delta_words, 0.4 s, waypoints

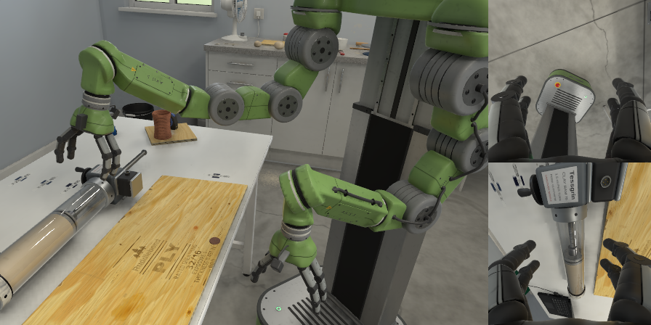R -367 410 763, -23 96 -12, 94 19 -28, 103, tips 19 -60 147, 18 60 147, -18 59 147, -18 -60 147. L 124 586 562, 0 100 -1, -84 0 54, 126, tips 18 74 147, 18 -74 147, -18 -74 147, -18 74 147. Camera 567, 2 45 89, 100 -5 0

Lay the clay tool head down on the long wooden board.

R left 10 down 1 near 84 tipnear 1 ccw 1 tipleft 2 open 1t500500500i500500500m500500500r500500500 L tipaway 0
